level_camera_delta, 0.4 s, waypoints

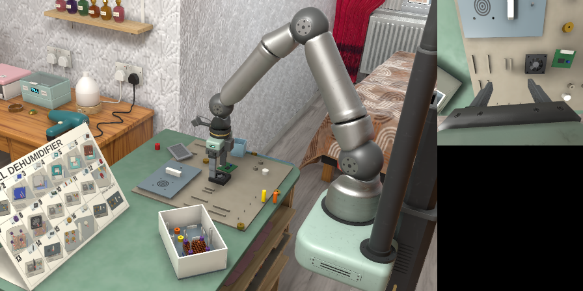R 36 816 1360, 0 100 -1, 39 1 92, 76. Base. Camera 921, 2 47 88, 100 -5 0

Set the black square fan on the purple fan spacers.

R511527578500508500500 B500500500
